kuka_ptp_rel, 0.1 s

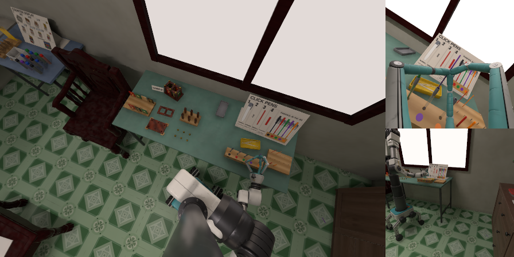R joints -24 22 -19 100 5 22 94, 489 -153 952, 90 43 4, 43 -90 3, 0, tips 0 -6 167, 5 4 168, -6 4 167. Torso joints 540. Base. Head 39 69. Camera 14 28 2039, 28 23 -93, 63 -78 0

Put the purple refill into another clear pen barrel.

PTP_REL {A1 0.21, A2 -0.06, A3 -0.17, A4 -0.57, A5 0.12, A6 0.38, A7 -0.14}
GRIP(0.0)
